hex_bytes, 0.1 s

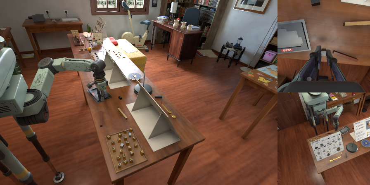R -217 658 786, 1 100 -1, 53 -1 -85, 15. Base. Camera 746, 4 60 80, 100 -6 0

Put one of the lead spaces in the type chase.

8056E58088037F47D2E93800800800
